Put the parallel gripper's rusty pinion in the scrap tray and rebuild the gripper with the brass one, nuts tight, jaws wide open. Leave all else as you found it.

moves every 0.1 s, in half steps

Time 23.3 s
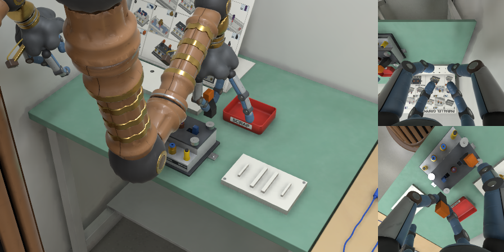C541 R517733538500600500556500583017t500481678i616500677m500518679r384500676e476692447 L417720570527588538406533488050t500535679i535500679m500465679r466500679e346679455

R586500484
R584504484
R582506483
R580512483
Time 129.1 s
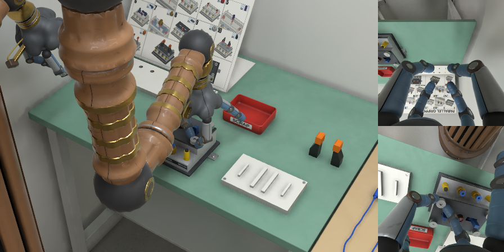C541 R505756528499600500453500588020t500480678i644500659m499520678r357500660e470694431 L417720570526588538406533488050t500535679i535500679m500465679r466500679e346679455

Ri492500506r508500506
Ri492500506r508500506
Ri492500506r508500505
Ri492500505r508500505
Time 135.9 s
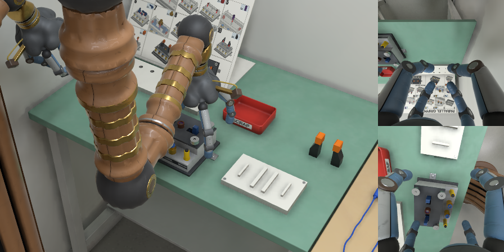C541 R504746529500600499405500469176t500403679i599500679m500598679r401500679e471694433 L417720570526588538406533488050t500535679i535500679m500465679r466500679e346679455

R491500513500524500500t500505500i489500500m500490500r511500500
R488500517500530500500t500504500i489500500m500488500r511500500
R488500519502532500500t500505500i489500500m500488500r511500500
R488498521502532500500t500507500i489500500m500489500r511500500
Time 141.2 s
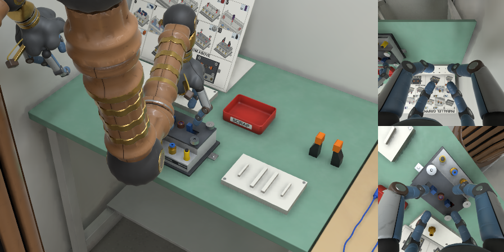C541 R496749546500600500417500556082t500450679i550500679m500551679r449500679e475692445 L417720570526588538406533488050t500535679i535500679m500465679r466500679e346678455

R503498488500510500500t500509500i491500500m500491500r509500500
R506498482500516500500t500513500i488500500m500487500r513500500
R508500479500522500500t500513500i487500500m500487500r513500500
R512498477500528500500t500513500i487500500m500487500r513500500
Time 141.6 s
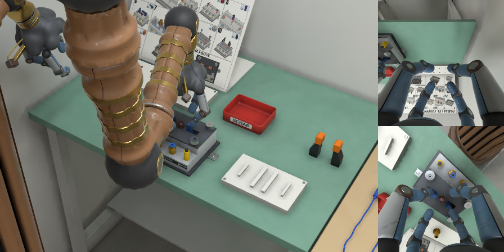C541 R496749544500600500423500564061t500460679i541500679m500541679r459500679e474693443 L417720570526588538406533488050t500535679i535500679m500465679r466500679e346678455

R513498473500532500500t500502499i498500499m500497499r503500499
R513500471500534500500t500505498i493500497m500492497r508500497
R515500471500534500500t500503500i497500500m500497500r503500500
R515498473500532500500m500496501r504500501
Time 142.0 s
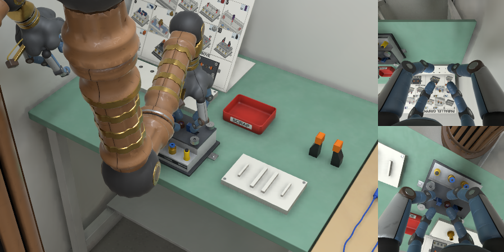C541 R500749537500600500444500583041t500470678i531500678m500531678r470500678e472694438 L417720570526588538406533488050t500535679i535500679m500465679r466500679e346678455

R513500473500532500500t500502501i498500501m500497501r503500501
R513498473500534500500t500502499i498500499m500497499r503500499
R513498473500532500500t500506498i492500497m500493497r507500497
R510498475500530500500t500501500i498500500m500499500r501500500
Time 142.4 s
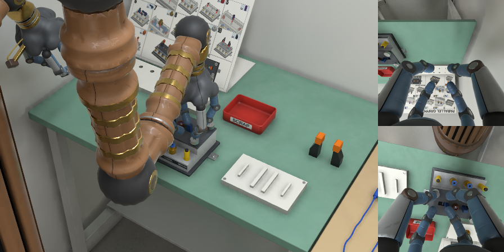C541 R503749532499600500466500594034t500473678i528500678m500527678r473500678e471694434 L417720570526588538406533488050t500535679i535500679m500465679r466500679e346678455

R508500479500526500500t500499501r499500501
R507500485500518500500
R505500490500512500500
R501500494
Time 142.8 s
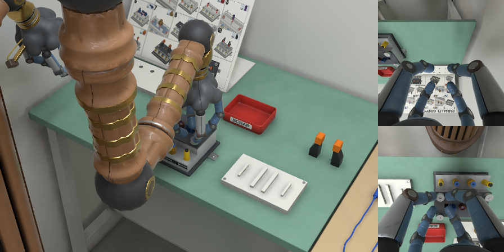C541 R505749529499600500481500598035t500473679i527500678m500527679r473500679e470694432 L417720570526588538406533488050t500535679i535500679m500465679r466500679e346679455

hold
hold
R500498498
R500498498500504500500
R500498498500522500500
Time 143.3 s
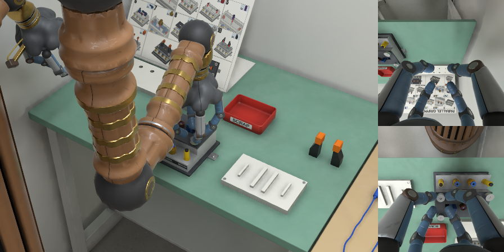C541 R505749528499600500482500598035t500473679i527500679m500527679r473500679e470694432 L417720570526588538406533488050t500535679i535500679m500465679r466500679e346679455

R498500498500542500500
R498500498500566500500
R500500498500586500500
R500498498500594500500
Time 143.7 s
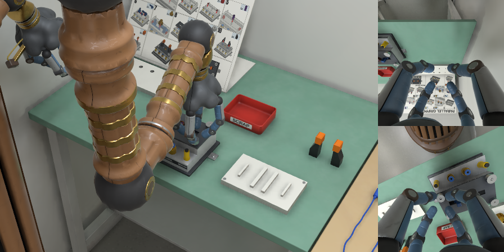C541 R505749528500600500530500595035t500473679i527500679m500527679r473500679e470694432 L417720570526588538406533488050t500535679i535500679m500465679r466500679e346679455

R498498498500596500500
R498500498500596500500
R500500498502594500500
R500498498502594500500
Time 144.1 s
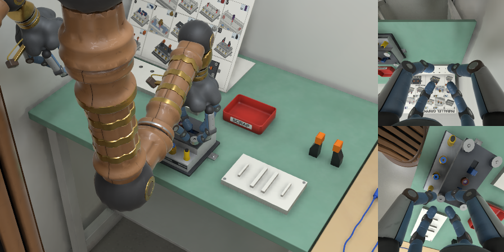C541 R505749528500600501586500551035t500473679i527500679m500527679r473500679e470694431 L417720570526588538406533488050t500535679i535500679m500465679r466500679e346679455

R498498498500596500500
R498500498500596500500
R500500498500594500500
R500500498500594500500
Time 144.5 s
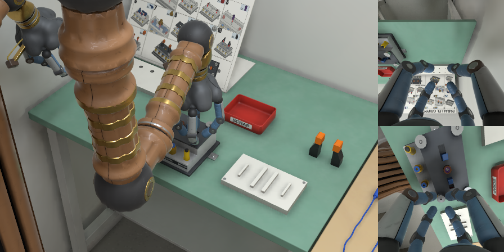C541 R505749528500600500598500480035t500473679i527500679m500527679r473500679e470694431 L417720570526588538406533488050t500535679i535500679m500465679r466500679e346679455

R498498498502594500500
R498498498502594500500
R500498496500596500500
R500498498500596500500
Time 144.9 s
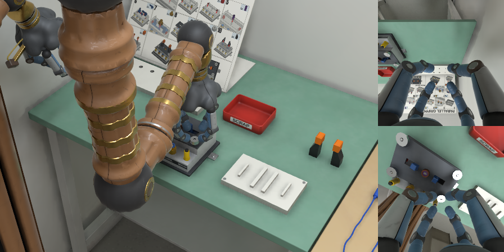C541 R504749528500600501567500426035t500473679i528500679m500527679r473500679e470694431 L417720570526588538406533488050t500535679i535500679m500465679r466500679e346679455

R500500498500594500500
R500500498500588500500
R500498498500572500500
R498502498500550500500
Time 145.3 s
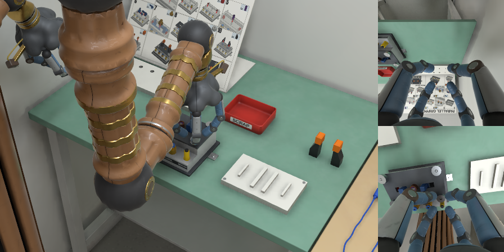C541 R505749528500600500499500400035t500473679i528500679m500527679r473500679e470694431 L417720570526588538406533488050t500535679i535500679m500465679r466500679e346679455

R498512498500524498500
R500518498
R500520498502500500500
R500518498
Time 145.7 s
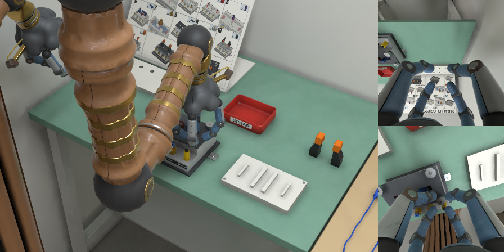C541 R505752528501600500488500401035t500473679i528500679m500527679r473500679e470694431 L417720570526588538406533488050t500535679i535500679m500465679r466500679e346679455

R500514498500500500500
R500508498
R500504498
hold
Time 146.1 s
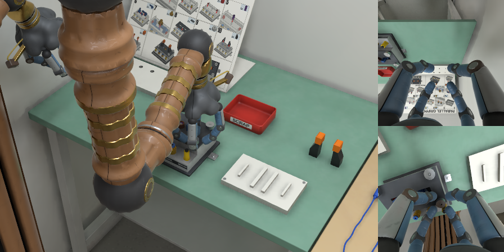C541 R505755528501600500487500401035t500473679i528500679m500527679r473500679e470694431 L417720570526588538406533488050t500535679i535500679m500465679r466500679e346679455

hold
Rt500501500m500499500r501500500
Rt500505500i494500500m500494500r505500500
Ri490500500m500490500
Rt500505500i495500500m500495500r505500500
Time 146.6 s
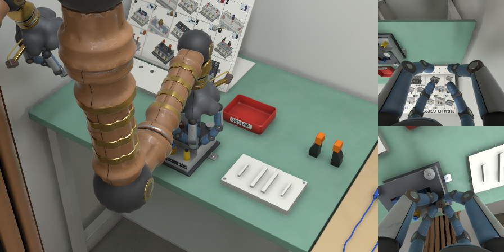C541 R505755528501600500487500401024t500477679i522500679m500521679r477500679e470695431 L417720570526588538406533488050t500535679i535500679m500465679r466500679e346679455

Rt500505500i495500500m500495500r505500500
Rt500503500i499500500m500499500r503500500
Rt500503498i494500497m500494497r505500497
Rt500505496i490500494m500489494r510500494
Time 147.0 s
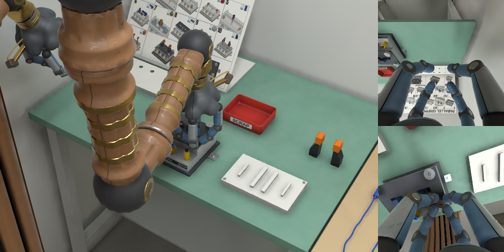C541 R505755528501600500487500401020t500480679i519500678m500520679r479500679e470695431 L417720570526588538406533488050t500535679i535500679m500465679r466500679e346679455

Rt500507495i488500493m500487493r511500493
Ri490500494
Rt500506497i490501495m500489494
Rr510500495
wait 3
R498498500500484500500
R498498500500462500500
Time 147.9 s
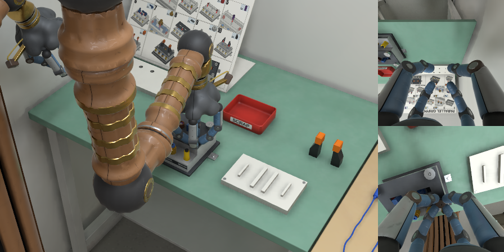C541 R505756528501600500492500400018t500481678i518500678m500519678r480500678e470695431 L417720570526588538406533488050t500535679i535500679m500465679r466500679e346679455

R498498500500438500500t500507496i489500494m501487493r511500494
R498498498500418500500t500508496i487500493m501485492r513500493
R498498498500408500500t500509495i485500492m501483491r515500492
R498498498500406500500
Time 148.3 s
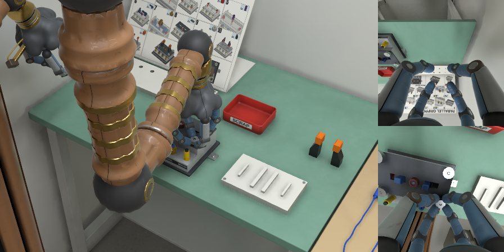C541 R505756528501600500548500412018t500481678i518500678m499518678r480500678e470695431 L417720570526588538406533488050t500535679i535500679m500465679r466500679e346679455

R496496498500406500500m501484491
R496496498500406500500
R498498498500408500500
R498498498500410500500
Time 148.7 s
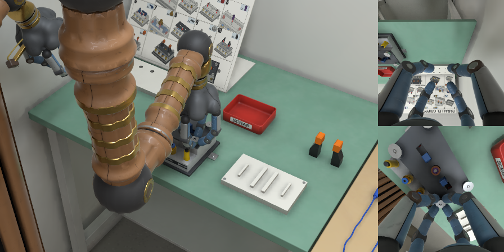C541 R505756528501600501594499465018t500481678i518500678m500518678r480500678e469695430 L417720570526588538406533488050t500535679i535500679m500465679r466500679e346678455

R498498496500410500500
R498498496500408500500
R498496496498408500500
R498496496498408500500
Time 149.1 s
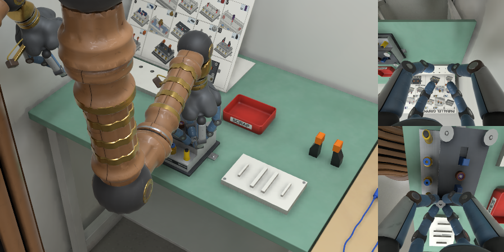C541 R505755528501600501594499534018t500481678i518500678m500518678r480500678e469695430 L417720570526588538406533488050t500535679i535500679m500465679r466500679e346678455

R498498496500406500500
R498498496500404500500
R498498498498404500500
R500498498498406500500
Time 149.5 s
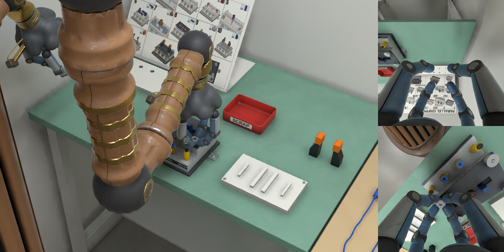C541 R504755528500600501547499588018t500481678i518500678m500518678r480500678e469695430 L417720570526588538406533488050t500535679i535500679m500465679r466500679e346678455

R500498498500408500500
R500498498500408500500
R500496498500406500500
R500496498500406500500
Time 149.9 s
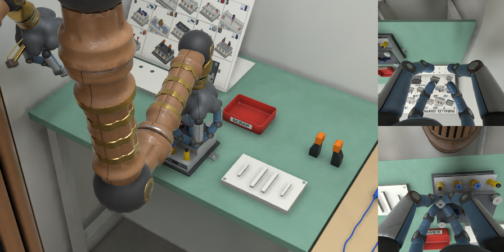C541 R504755528499600500478500597018t500481678i518500678m499518678r480500678e470695431 L417720570526588538406533488050t500535679i535500679m500465679r466500679e346679455

R500498498500406498500
R500498498500404498500
R500496498500404498500
R500496500500404500500
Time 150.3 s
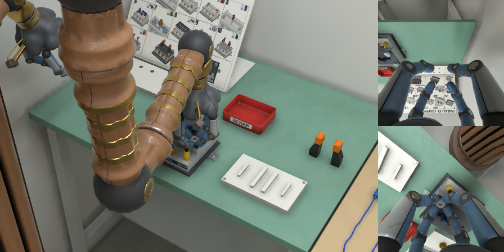C541 R504755528500600500418500558018t500481678i518499678m500518678r480500678e470695431 L417720570526588538406533488050t500535679i535500679m500465679r466500679e346679455

R500496500500404500500m502483490
R500496500500406498500
R500496500500406498500
R500496500500408500500
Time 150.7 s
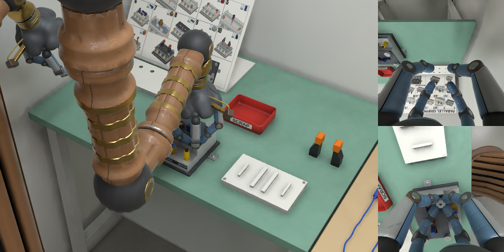C541 R505755528500600499400500498018t500481678i518499678m500518678r480500678e470694431 L417720569526588538406533488050t500535679i535500679m500465679r466500679e346679455

R500496500500424500500
R500496500500444500500
R500494500502470498500
R500492500502490498500
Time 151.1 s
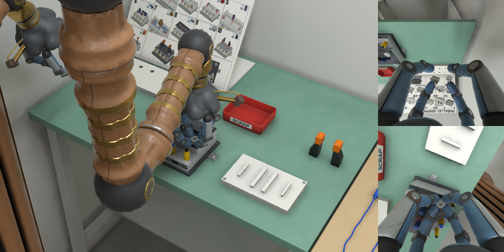C541 R505755528500600499415500447018t500481678i518499678m500518678r480500678e470694431 L417720570526588538406533488050t500535679i535500679m500465679r466500679e346679455

Rr514499492
R500492500
hold
hold
hold
R498498498500500500500
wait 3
Rt500506497i491501495m501490495r508499496
Rt500501499i498500499m500498499r501500499
Rt500499500i501500500m500501500r499500500
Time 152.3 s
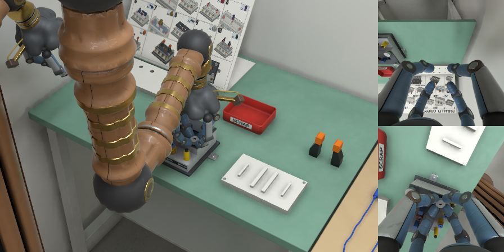C541 R505755528501600499415500447020t500479678i519499678m500519678r479499678e470694431 L417720570526588538406533488050t500535679i535500679m500465679r466500679e346678455

Rt500499500i501500500m500501500r499500500
Rt500498500i502500500m500502500r498500500
Rt500498500i502500500m500502500r498500500
Rt500498499i502500499m500502499
Rt500499500i503500500m500503500
R500500498t500498500i504501500m500504500r499500500
Rt500498501i503501501m500503501r498500501
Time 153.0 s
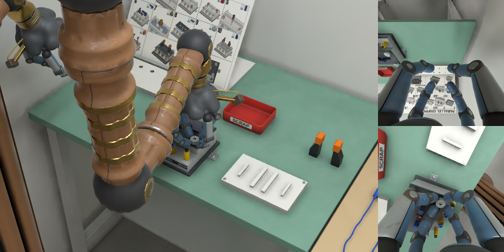C541 R505755528501600499415500447027t500476678i523499678m500523678r476499678e470694431 L417720570526588538406533488050t500535679i535500679m500465679r466500679e346679455

Ri502501501
hold
R498498498500508500500m500501500
R498494500500528500500
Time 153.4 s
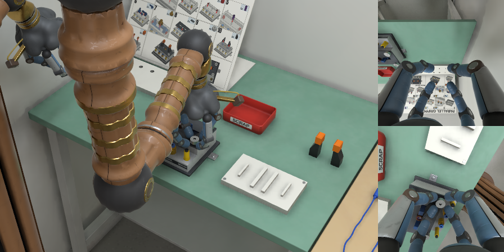C541 R505755528501600499413500451031t500475679i525500679m500525679r475499679e470694431 L417720570526588538406533488050t500535679i535500679m500465679r466500679e346679455

R500492500502552500500
R500496498502576500500
R498498498500590500500
R498498498500594500500
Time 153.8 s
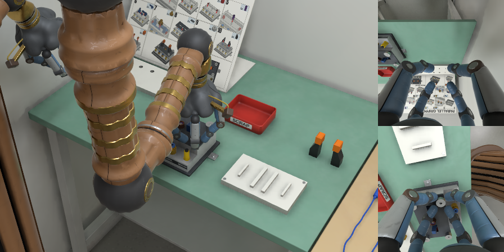C541 R504754528500600500400500509031t500475679i525500679m500526679r475499679e470694431 L417720570526588538406533488050t500535679i535500679m500465679r466500679e346679455

R500498498500596500500
R500500498500596500500
R500500498500594500500
R500498498500594500500
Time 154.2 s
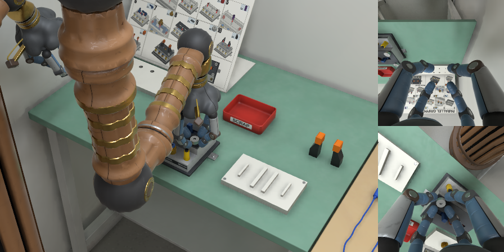C541 R505754528500600499432501573031t500475679i525500679m500526679r475499679e470694431 L417720570526588538406533488050t500535679i535500679m500465679r466500679e346679455

R500498500502596500500
R500498500502596500500
R498498498500596502500
R498498498500594502500
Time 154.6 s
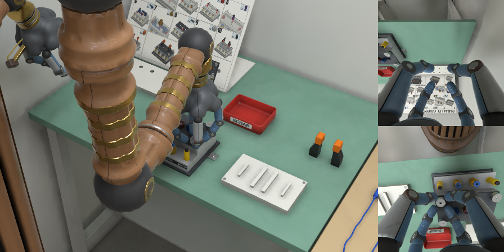C541 R505754528500600500490500599031t500475679i525500679m500526679r475499679e470694431 L417720570526588538406533488050t500535679i535500679m500465679r466500679e346679455

R500500496500594500500
R500500496502594500500
R498498498502592500500
R498498498500592500500
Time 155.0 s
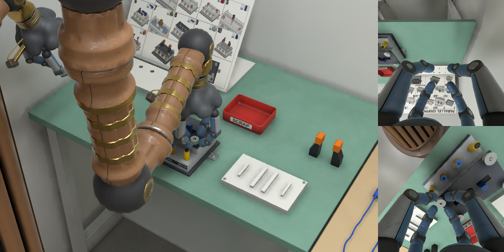C541 R505754528500600501558500582031t500475679i525500679m500526679r475499679e470695430 L417720570526588538406533488050t500535679i535500679m500465679r466500679e346679455

R500498498500594500500
R500498498502594500500
R500498498502592500500
R498500498500592500500
